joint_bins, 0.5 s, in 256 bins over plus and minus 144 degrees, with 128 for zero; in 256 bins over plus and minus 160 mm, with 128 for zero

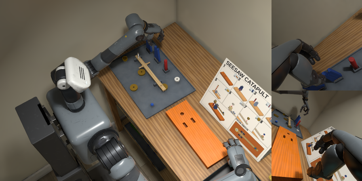R joints 7 49 19 89 110 -87 -66, 521 -390 152, 21 45 -87, 37 79 50, 49, tips 17 14 124, 27 80 125, 6 80 124, -16 81 121. L joints 22 31 -1 110 26 -92 17, 604 317 184, 0 0 -100, -100 0 0, 39, tips 17 -19 124, 26 -75 125, 6 -75 125, -13 -40 67. Torso joints 635. Camera -1 -751 1562, 21 52 -83, 85 -52 -11

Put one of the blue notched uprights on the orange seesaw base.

128 128 128 128 128 128 128 132 128 128 128 128 128 128 128 128 128 128 128 128 125 127 127 126 127 133 127 71 128 124 127 128 131 128 128 131 128 128 128 127 128
